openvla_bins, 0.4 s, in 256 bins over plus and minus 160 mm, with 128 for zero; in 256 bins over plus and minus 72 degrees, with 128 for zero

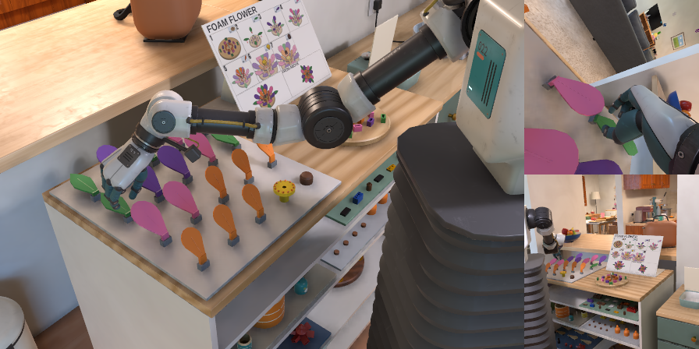R -293 54 1131, -25 63 74, -63 47 -62, 15, tips 15 26 124, 15 68 125, 6 44 75, -10 40 66, -22 39 60. Base. Camera 774, -2 -81 -59

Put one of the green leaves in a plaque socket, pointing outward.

128 139 135 128 128 129 40 128 128 128 128 128 128 128 128 128 128 128 128 128 128 128 128 128 128
